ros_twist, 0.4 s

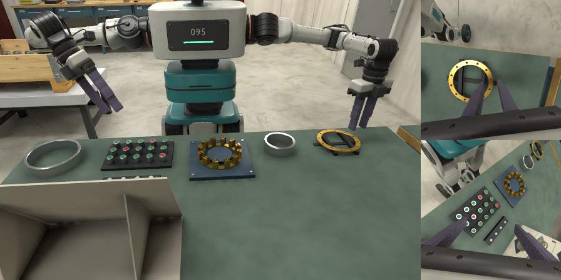R 353 -263 1055, 12 48 -87, 72 57 41, 128. L 277 546 928, 0 0 -100, -28 96 0, 34. Base. Camera 1078 23 1405, -84 1 -55, 2 100 -2

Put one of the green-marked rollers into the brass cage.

right_twist: {linear: {x: 0.019, y: 0.129, z: -0.081}, angular: {x: -0.09, y: 0.15, z: 0.27}}
right_gripper: {position: 0.128}
left_twist: {linear: {x: 0.000, y: 0.000, z: 0.000}, angular: {x: 0.00, y: 0.00, z: 0.00}}
left_gripper: {position: 0.034}
cmd_vel: {linear: {x: 0.000, y: 0.000}, angular: {z: 0.000}}
